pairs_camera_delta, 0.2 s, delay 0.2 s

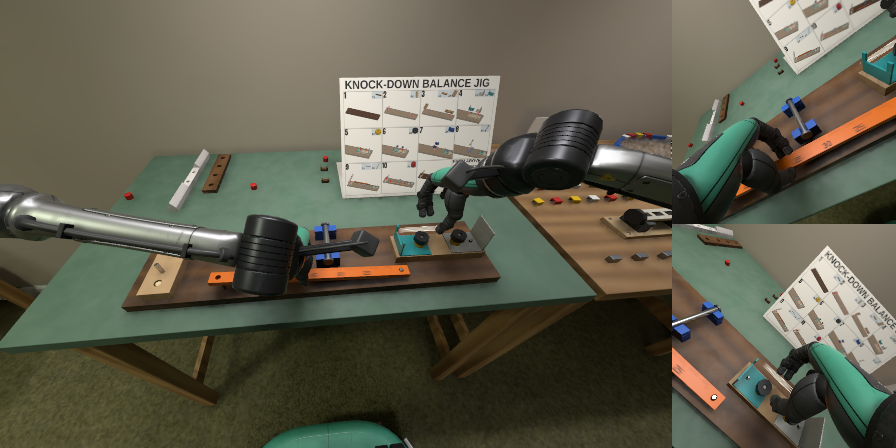R 185 -9 455, -2 70 72, -28 -69 66, 30, tips 15 24 124, 24 70 125, 7 69 125, -10 40 66, -21 39 59. L -60 89 443, 3 70 72, 14 71 -69, 17, tips 15 -31 124, 24 -63 126, 7 -64 125, -10 -43 56, -22 -42 51. Base. Head -5 38. Camera 438, 1 -70 -72

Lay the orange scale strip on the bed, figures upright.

R: position x=+0 y=+0 z=+0 grip=+1 thumb thumb_x=+0 thumb_y=+0 thumb_z=+0 index index_x=+0 index_y=+0 index_z=+0 middle middle_x=+0 middle_y=+0 middle_z=+0 ring ring_x=+0 ring_y=+0 ring_z=+0 little little_x=+0 little_y=+0 little_z=+0 | L: position x=-1 y=+3 z=+2 rotation rx=+0.0 ry=+0.5 rz=-0.5 grip=-15 thumb thumb_x=+2 thumb_y=-11 thumb_z=-3 index index_x=-1 index_y=+7 index_z=-2 middle middle_x=-1 middle_y=+4 middle_z=-1 ring ring_x=+0 ring_y=+0 ring_z=+0 little little_x=+1 little_y=+0 little_z=+0 | base forward=+0 left=+0 turn_left=+0.0
